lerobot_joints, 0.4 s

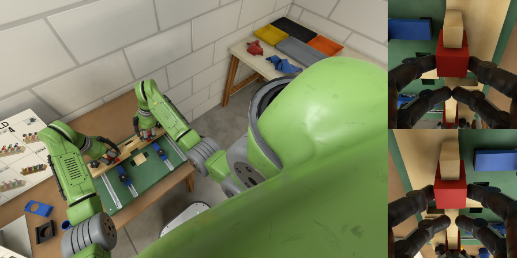R joints -4 -3 48 62 153 130 -39, 520 -86 119, 1 33 -94, -100 -1 -1, 27, tips 18 -23 147, 18 20 146, -18 11 144, -18 -10 143. L joints -8 0 44 63 149 132 -35, 521 60 120, -1 -30 -96, 100 1 -1, 27, tips 18 21 146, 18 -22 146, -18 -8 142, -18 7 142. Torso joints 843. Base. Camera 85 -41 813, 40 -31 -86, -61 -79 0
{"right_j1.pos": -3.6, "right_j2.pos": -3.2, "right_j3.pos": 47.6, "right_j4.pos": 61.9, "right_j5.pos": 152.8, "right_j6.pos": 130.3, "right_j7.pos": -39.2, "right_grip.pos": 21, "right_thumb_x.pos": 18.2, "right_thumb_y.pos": -22.7, "right_thumb_z.pos": 146.7, "right_index_x.pos": 18.4, "right_index_y.pos": 20.2, "right_index_z.pos": 146.3, "right_middle_x.pos": -18.4, "right_middle_y.pos": 10.6, "right_middle_z.pos": 143.5, "right_ring_x.pos": -18.4, "right_ring_y.pos": -10.1, "right_ring_z.pos": 143.5, "left_j1.pos": -8.1, "left_j2.pos": 0.4, "left_j3.pos": 43.5, "left_j4.pos": 63.4, "left_j5.pos": 149.3, "left_j6.pos": 132.0, "left_j7.pos": -34.9, "left_grip.pos": 21, "left_thumb_x.pos": 18.1, "left_thumb_y.pos": 20.8, "left_thumb_z.pos": 146.1, "left_index_x.pos": 18.4, "left_index_y.pos": -22.0, "left_index_z.pos": 146.4, "left_middle_x.pos": -18.4, "left_middle_y.pos": -7.7, "left_middle_z.pos": 142.0, "left_ring_x.pos": -18.4, "left_ring_y.pos": 7.4, "left_ring_z.pos": 141.8, "t1.pos": 842.7, "forward.pos": 0.0, "left.pos": 0.0, "turn_left.pos": 0.0}

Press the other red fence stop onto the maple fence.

{"right_j1.pos": -3.6, "right_j2.pos": -3.9, "right_j3.pos": 48.5, "right_j4.pos": 62.4, "right_j5.pos": 152.2, "right_j6.pos": 131.5, "right_j7.pos": -39.7, "right_grip.pos": 9, "right_thumb_x.pos": 18.2, "right_thumb_y.pos": -10.2, "right_thumb_z.pos": 143.3, "right_index_x.pos": 16.4, "right_index_y.pos": 5.2, "right_index_z.pos": 142.0, "right_middle_x.pos": -18.4, "right_middle_y.pos": 6.6, "right_middle_z.pos": 142.3, "right_ring_x.pos": -18.4, "right_ring_y.pos": -6.1, "right_ring_z.pos": 142.1, "left_j1.pos": -8.0, "left_j2.pos": -0.2, "left_j3.pos": 44.5, "left_j4.pos": 63.8, "left_j5.pos": 148.7, "left_j6.pos": 133.2, "left_j7.pos": -35.6, "left_grip.pos": 9, "left_thumb_x.pos": 18.1, "left_thumb_y.pos": 9.8, "left_thumb_z.pos": 142.1, "left_index_x.pos": 18.4, "left_index_y.pos": -2.9, "left_index_z.pos": 139.4, "left_middle_x.pos": -18.4, "left_middle_y.pos": -3.9, "left_middle_z.pos": 140.2, "left_ring_x.pos": -18.4, "left_ring_y.pos": 4.5, "left_ring_z.pos": 141.0, "t1.pos": 842.8, "forward.pos": 0.0, "left.pos": -0.1, "turn_left.pos": 0.0}
